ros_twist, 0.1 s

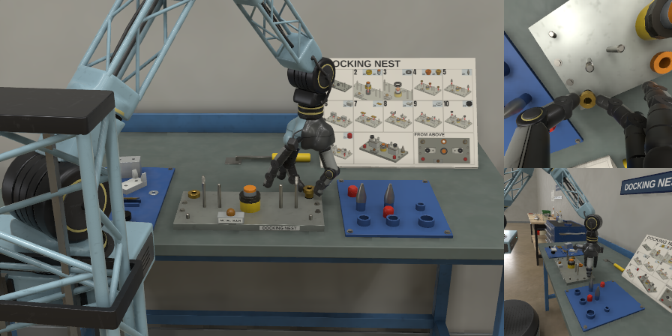R 611 -378 41, 0 0 -100, 42 91 0, 25, tips 0 -26 175, 30 97 176, 0 22 178, -30 95 176. Base. Camera -911 -462 750, 91 13 -40, 14 -99 -1

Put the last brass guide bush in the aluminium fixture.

twist: {linear: {x: -0.001, y: 0.000, z: -0.020}, angular: {x: 0.00, y: 0.00, z: 0.00}}
gripper: {position: 0.010}
thumb: {thumb_x: 0.000, thumb_y: 0.000, thumb_z: 0.000}
index: {index_x: 0.000, index_y: 0.000, index_z: 0.000}
middle: {middle_x: 0.000, middle_y: 0.000, middle_z: 0.000}
ring: {ring_x: 0.000, ring_y: 0.000, ring_z: 0.000}
cmd_vel: {linear: {x: 0.000, y: 0.000}, angular: {z: 0.00}}
